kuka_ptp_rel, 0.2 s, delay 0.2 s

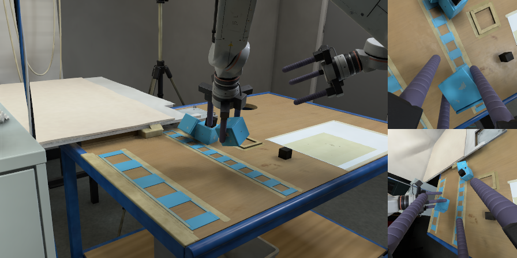R joints 142 52 28 132 -4 24 109, 615 -113 234, 72 55 -43, 59 -81 -6, 99. L joints 134 17 25 101 134 27 17, 673 101 118, 30 -26 -92, -24 -95 19, 71. Torso joints 655. Camera -26 756 435, 74 -59 -32, -61 -79 3

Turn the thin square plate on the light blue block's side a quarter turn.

R: PTP_REL {A1 -4.35, A2 -6.67, A3 3.60, A4 2.24, A5 -3.24, A6 14.70, A7 0.93}
R: GRIP(90.0)
L: PTP_REL {A1 -2.27, A2 -0.28, A3 2.06, A4 -3.80, A5 1.61, A6 2.36, A7 -0.33}
L: GRIP(55.0)
